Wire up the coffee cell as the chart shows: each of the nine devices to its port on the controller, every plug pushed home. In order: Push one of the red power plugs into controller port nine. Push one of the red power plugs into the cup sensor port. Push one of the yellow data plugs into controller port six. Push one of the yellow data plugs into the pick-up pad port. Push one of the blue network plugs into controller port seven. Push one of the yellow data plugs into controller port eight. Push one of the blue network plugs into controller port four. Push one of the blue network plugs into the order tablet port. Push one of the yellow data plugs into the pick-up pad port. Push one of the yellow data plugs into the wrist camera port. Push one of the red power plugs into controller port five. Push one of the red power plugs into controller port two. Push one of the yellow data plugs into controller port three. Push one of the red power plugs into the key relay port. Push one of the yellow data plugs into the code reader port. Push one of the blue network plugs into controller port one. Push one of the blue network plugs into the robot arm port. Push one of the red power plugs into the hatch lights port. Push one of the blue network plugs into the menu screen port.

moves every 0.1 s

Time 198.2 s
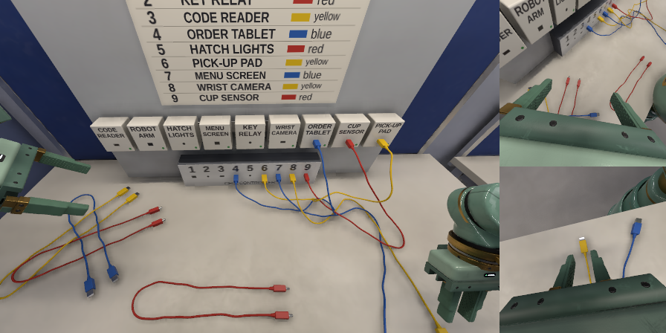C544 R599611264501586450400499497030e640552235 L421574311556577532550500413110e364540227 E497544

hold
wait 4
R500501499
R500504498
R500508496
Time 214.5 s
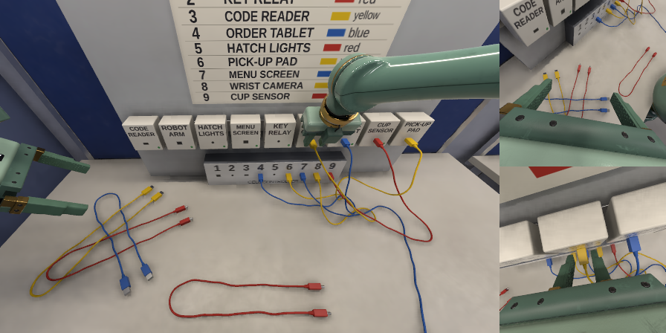C544 R546578354499589545600500502031e606513291 L421573311556577532550500413110e364540227 E497544

hold
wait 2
R500497498
R500494497
R501489494
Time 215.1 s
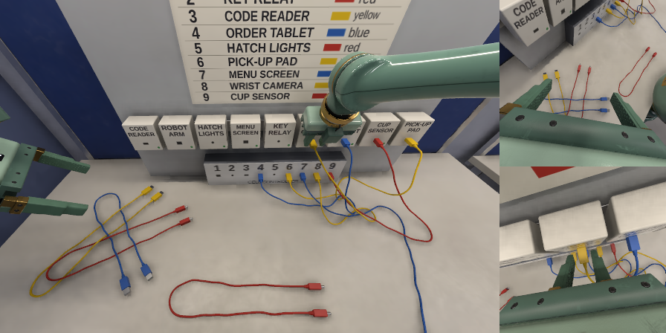C544 R546576353499589545600500502031e606512290 L421573311556577532550500413110e364540227 E497544

R501486492500500500505e504496495
R502484489500499500500
R504485487500497500509
R507488485501493500500
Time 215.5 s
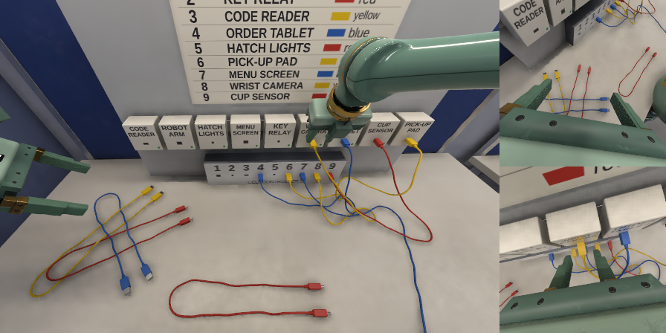C544 R547570349498589545600500504040e609510287 L421573311556577532550500413110e364540227 E497544

R511492483502490500510
R515498481503487501500
R518502480504484501510
R520504478504482501500
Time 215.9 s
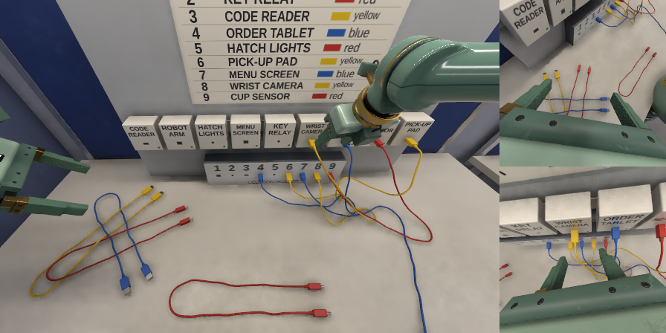C544 R553569341489587548597500523060e621514277 L421573311556577532550500413110e364540227 E497544

R519504478503483501510
R519503478503483501500
R519503478503483502510
R519504478503482502500
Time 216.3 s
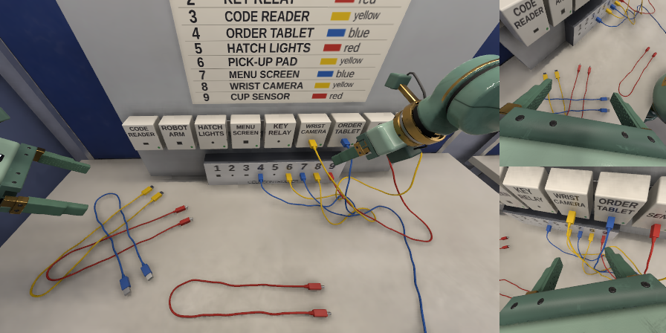C544 R561571332474584548588500547080e634525262 L421573311556576532550500413110e364540227 E497544

R519504477503482502510
R519504477503483502500
R518503477503483502510
R518503477502482503500
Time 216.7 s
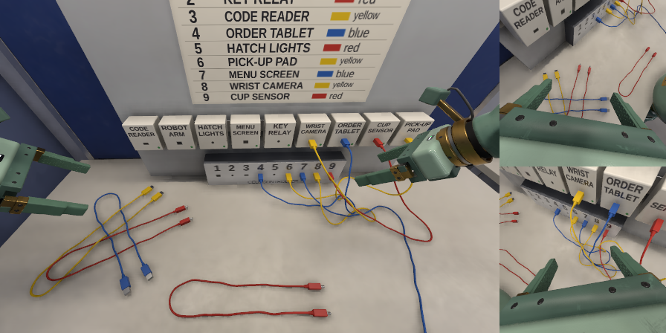C544 R569572322460580544573499568100e640537245 L421573311556577532550500413110e364540227 E497544

R518504477502482503508
R516504479502485502500
R514503483501487502500
R510501488500491502500
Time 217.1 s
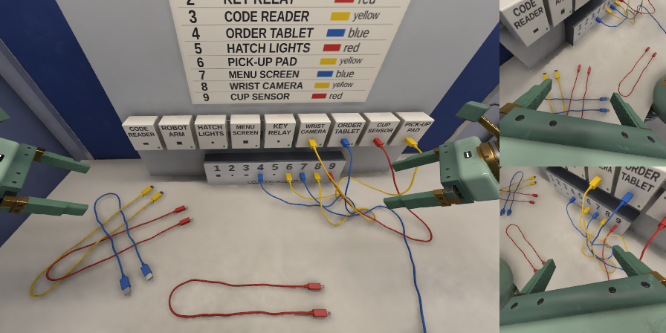C544 R576574313447577536555499583108e641547233 L421573311556577532550500413110e364540227 E497544

R506501492500494501500
R503500496
hold
hold
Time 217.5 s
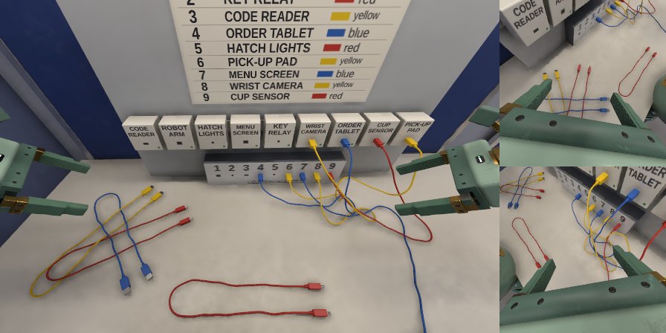C544 R578574311445577533551500586108e641548230 L421573311556577532550500413110e364540227 E497544

hold
hold
L505501498500501500500
L512504496500502500493
L522507494500503501500
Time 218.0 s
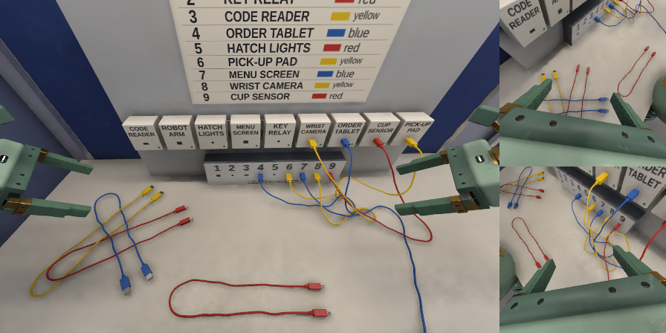C544 R578574311445577533551500586108e641548231 L423574310556577531548500413104e364540227 E497544

L531510492499504501491
L540513489499505502500
L546515486499506502492
L548516485499507502500
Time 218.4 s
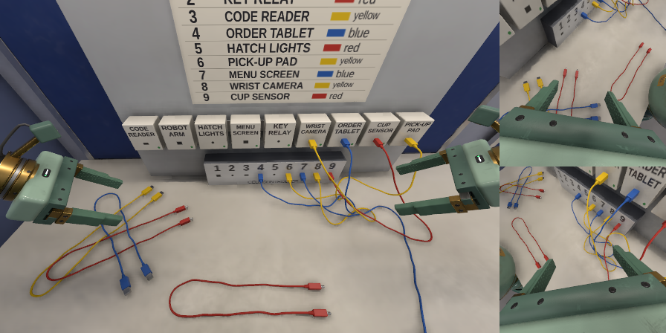C544 R578574311445577533551500586108e641548231 L440580306556579526542501409087e365540235 E497544

L547516486499507501493
L547516486499507501500e508499537
L547515486499506502492
L548515486500506502500
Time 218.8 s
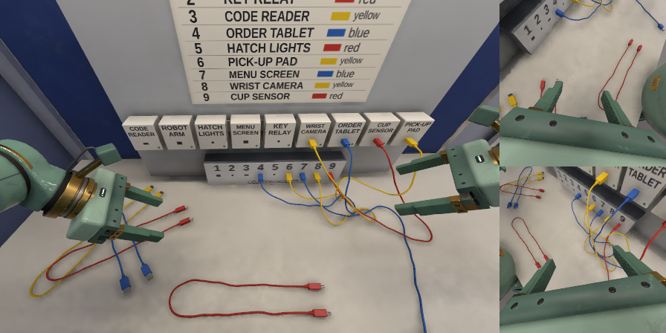C544 R578574311445577533551500586108e641548231 L460587300556580520533500406072e368539251 E497544

L548516486500507502493
L547516486500507502500
L547515487499506502493
L547515486499506501500
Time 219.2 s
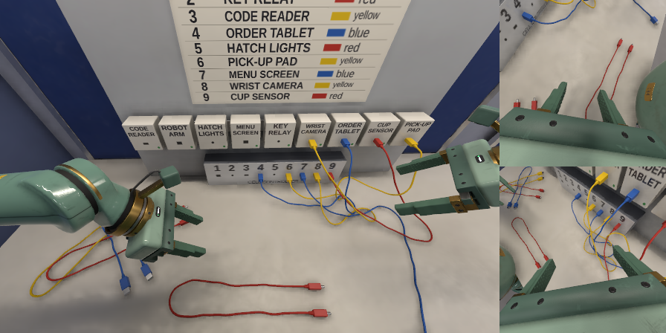C544 R578574311445577533551500586108e641548231 L480594294555582514523500403058e380542272 E497544

L547516486500507502492
L546516487500507502500
L547516487500506502493
L547515486500506502500
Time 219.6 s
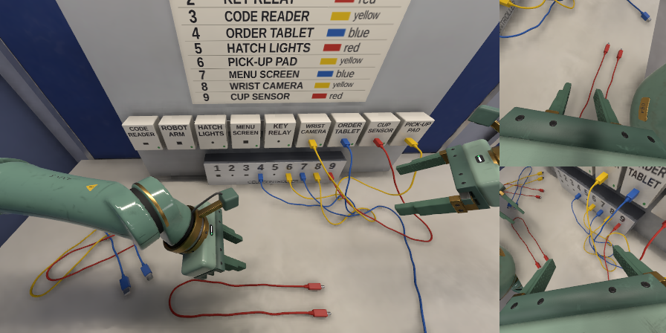C544 R578574311445577533551500586108e641548231 L501601288554584508514500401043e399547291 E497544

L546516486500506502492
L547516487500506502500
L546516488500506502495
L542514489500506501500
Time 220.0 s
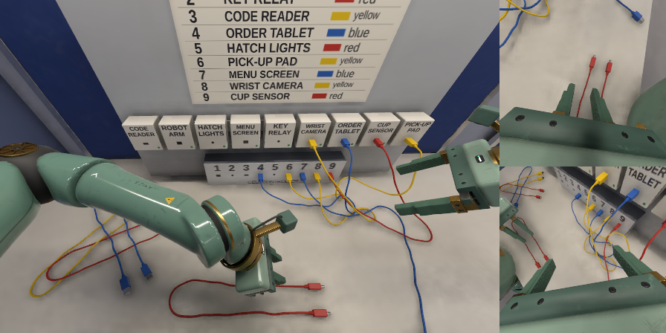C544 R578574311445577533551500586108e641548231 L521608283551586502504500400030e423552301 E497544

L535511491500505501500
L525508494501503501500
L515505496501502500500
L507503498500501500500
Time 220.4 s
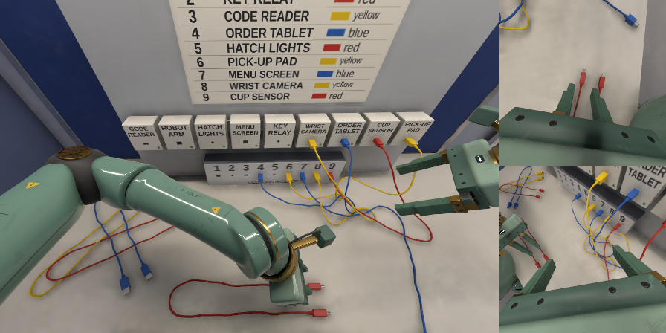C544 R578574311445577533551500586108e641548231 L532612279550586500498501400030e436555302 E497544

L502501500500500500503
hold
L499499500500500500495
L499499500
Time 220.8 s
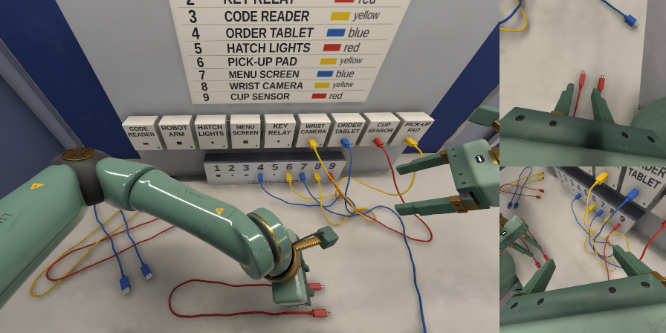C544 R578574311445577533551500586108e641548231 L533612279550586499498500400029e437555302 E497544

hold
hold
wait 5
L501502500
L503504500
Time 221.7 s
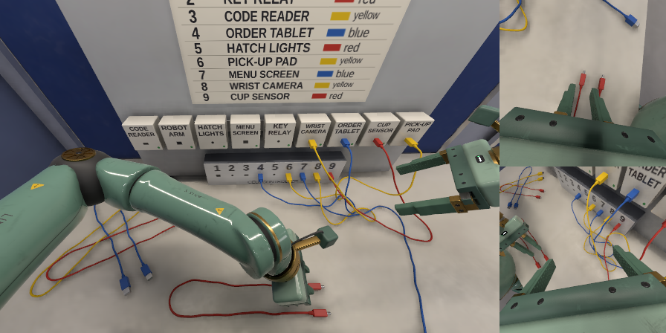C544 R578574311445577533551500586108e641548231 L533612279550586499498500400028e437556302 E497544

L505507500
L506510500
L508513500
L509514500
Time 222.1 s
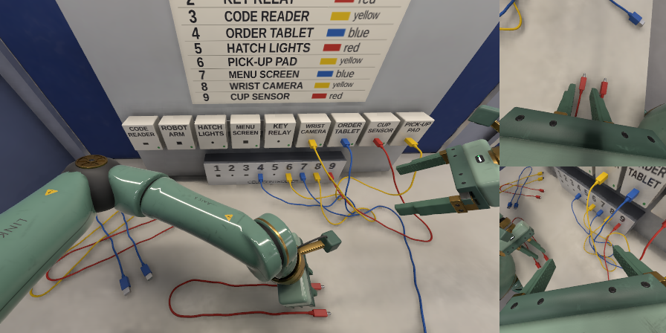C544 R578574311445577533551500586108e641548231 L536617280550587499498500400028e440559302 E497544

L508514500
L507513500
L506510500
L504507500
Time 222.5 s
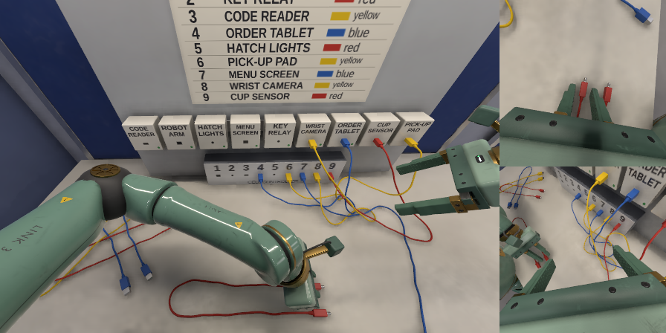C544 R578574311445577533551500586108e641548231 L539622280550587499498500400028e443563300 E497544

L503504499
L501502500
L500501500
hold
L500500499
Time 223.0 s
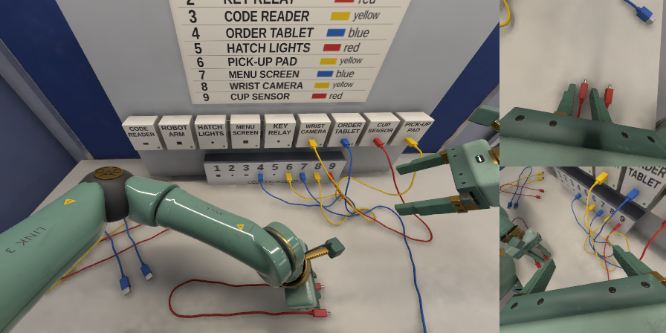C544 R578574311445577533551500586108e641548231 L540623280550586499498500400028e443564300 E497544

hold
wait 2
L500500500500500500472
hold
hold
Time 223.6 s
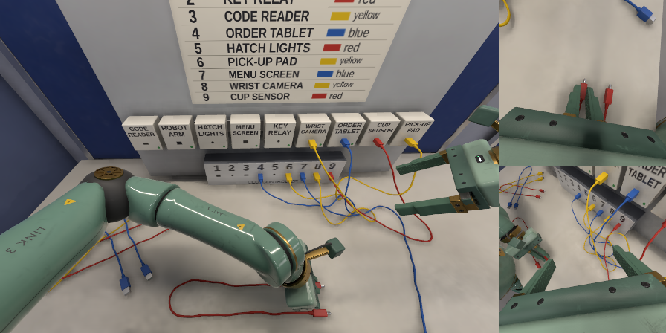C544 R578574311445577533551500586108e641548231 L540624280550586499498500400011e444564300 E497544

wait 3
L500496499
L500492499500499500500
L500487500500498500500
L499483501500497500500
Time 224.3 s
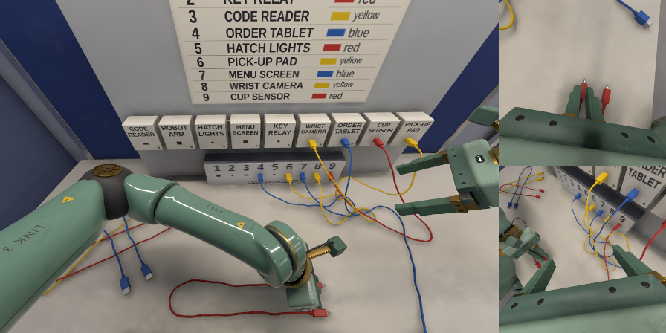C544 R578574311445577533551500586108e641548231 L540621280550586500500500400011e444562301 E497544

L499481503500495500500
L499481507500493500500
L498485512500490500500
L497491517500487500500
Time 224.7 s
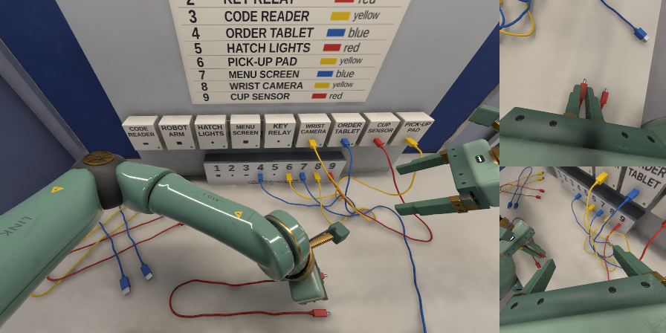C544 R578574311445577533551500586108e641548231 L539613283550586505510500401011e443557302 E497544

L495495521500484500500
L495498524501483500500
L494499524501482500500
L494499524500482500500
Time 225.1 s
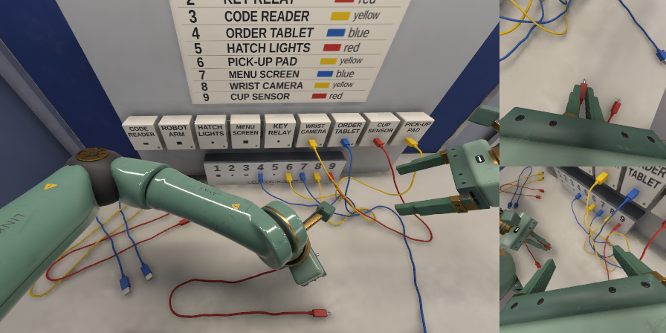C544 R578574311445577533551500586108e641548231 L537612293547586518535500406011e442556302 E497544

L494499524500482500500
L494499524500482501500
L494499523500482501500
L494499524501482500500
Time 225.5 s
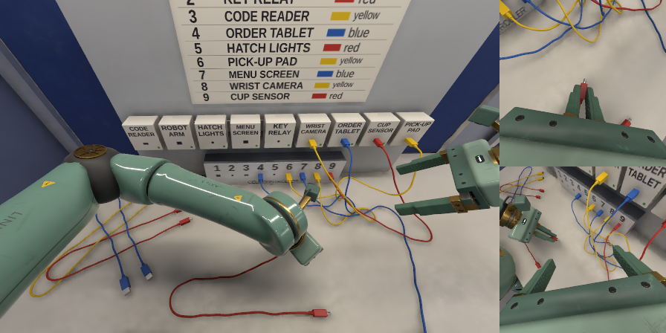C544 R578574311445577533551500586108e641548231 L535612303540587529558500419011e442554303 E497544

L493499523501483500500
L493499523500482500500
L494498523500482500500
L494498524500482500500
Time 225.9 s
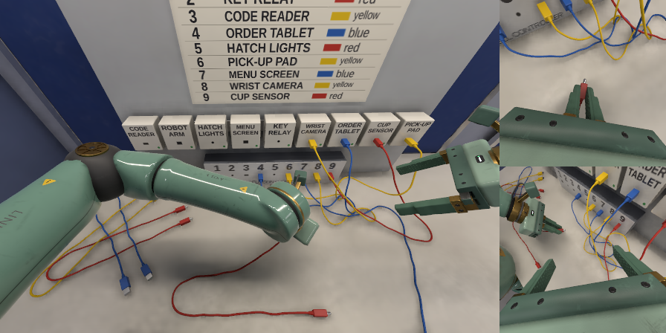C544 R578574311445577533551500586108e641548231 L532612313531587539578500437011e444553303 E497544

L493499523500483500500
L492499523500482500500
L493499523501482501500
L493499523501482501500
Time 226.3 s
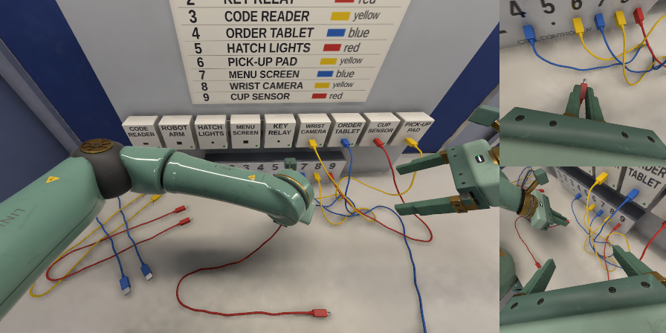C544 R578574311445577533551500586108e641548231 L529611324519587546592501460011e447552303 E497544

L493499523500483500500
L493498523500482500500
L492498522500483500500
L493499522500483500500
